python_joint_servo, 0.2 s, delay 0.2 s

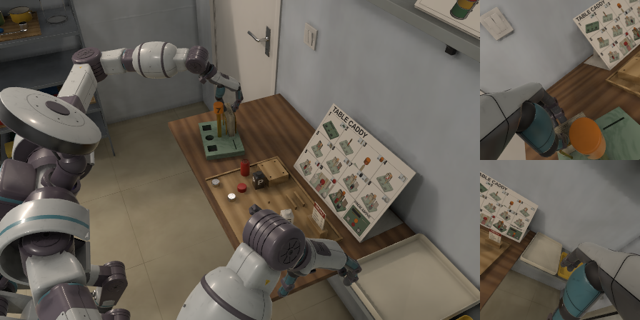R joints 113 75 -39 105 80 -95 24, 675 -497 337, 0 0 -100, 100 0 0, 119, tips 21 -14 152, 30 130 154, 6 130 155. L joints 136 80 -94 106 80 -61 27, 744 477 135, 0 -5 -100, -100 5 -1, 17, tips 21 -37 153, 33 -75 155, 9 -74 154. Torso joints 282. Camera 386 -908 1122, 21 71 -67, 96 -28 0
right.servo_j([1.979, 1.310, -0.686, 1.838, 1.389, -1.656, 0.427])
right.gripper.move(0.119)
right.move_thumb(0.021, -0.014, 0.152)
right.move_index(0.030, 0.130, 0.154)
right.move_middle(0.006, 0.130, 0.155)
left.servo_j([2.382, 1.391, -1.636, 1.844, 1.399, -1.057, 0.467])
left.gripper.move(0.017)
left.move_thumb(0.021, -0.037, 0.153)
left.move_index(0.033, -0.075, 0.155)
left.move_middle(0.009, -0.074, 0.154)
torso.move(0.282)

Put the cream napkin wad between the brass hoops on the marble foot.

right.move_thumb(0.021, -0.013, 0.152)
left.servo_j([2.364, 1.393, -1.640, 1.848, 1.386, -1.038, 0.473])
left.gripper.move(0.003)
left.move_thumb(0.022, -0.047, 0.151)
left.move_index(0.033, -0.071, 0.153)
left.move_middle(0.009, -0.069, 0.152)
